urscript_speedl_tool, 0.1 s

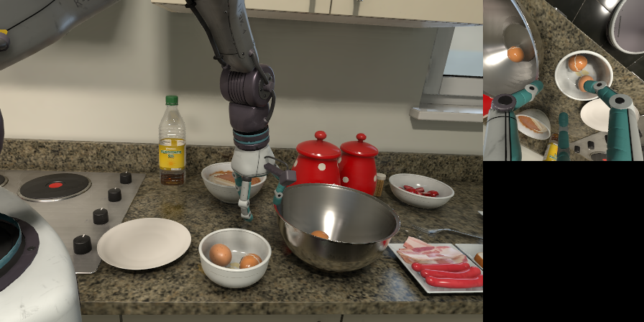R 44 291 573, 13 97 19, -98 16 -12, 62, tips 0 -38 124, 33 19 123, -33 19 123. Camera 458, 2 35 94, 100 -6 0

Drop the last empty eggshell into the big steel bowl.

speedl(in_tool([0.034, 0.102, 0.071, -0.03, 0.03, -0.02]), a=5)
rq_move(121)
set_thumb([0.000, 0.000, 0.000])
set_index([0.000, 0.000, 0.000])
set_middle([0.000, 0.000, 0.000])
